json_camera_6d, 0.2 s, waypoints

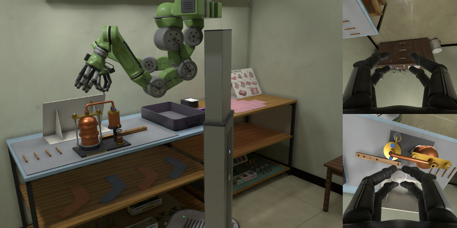R -411 -149 1833, 4 96 27, -66 23 -72, 9, tips 20 -13 146, 18 12 146, -18 7 144, -18 -10 145. L -381 -118 1296, -49 87 -1, 42 22 -88, 45, tips 18 31 146, 18 -31 147, -18 -31 147, -18 31 146. Base. Camera 1454, -4 -96 -26
{"right": {"position": [-0.411, -0.149, 1.833], "rotation": [0.753, 0.148, -0.641, -0.657, 0.228, -0.719], "gripper": 0.009, "thumb": [0.020, -0.013, 0.146], "index": [0.018, 0.012, 0.146], "middle": [-0.018, 0.007, 0.144], "ring": [-0.018, -0.010, 0.145]}, "left": {"position": [-0.381, -0.118, 1.296], "rotation": [0.766, 0.435, 0.473, 0.418, 0.221, -0.881], "gripper": 0.045, "thumb": [0.018, 0.031, 0.146], "index": [0.018, -0.031, 0.147], "middle": [-0.018, -0.031, 0.147], "ring": [-0.018, 0.031, 0.146]}, "base": [0.000, 0.000, 0.000]}

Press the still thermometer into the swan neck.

{"right": {"position": [-0.472, -0.136, 1.759], "rotation": [0.766, 0.142, -0.627, -0.642, 0.226, -0.733], "gripper": 0.000, "thumb": [0.018, -0.004, 0.142], "index": [0.018, -0.003, 0.140], "middle": [-0.018, -0.002, 0.140], "ring": [-0.018, 0.001, 0.140]}, "left": {"position": [-0.381, -0.117, 1.296], "rotation": [0.767, 0.434, 0.473, 0.417, 0.222, -0.881], "gripper": 0.046, "thumb": [0.018, 0.032, 0.147], "index": [0.018, -0.031, 0.147], "middle": [-0.018, -0.031, 0.147], "ring": [-0.018, 0.031, 0.147]}, "base": [0.000, 0.000, 0.000]}
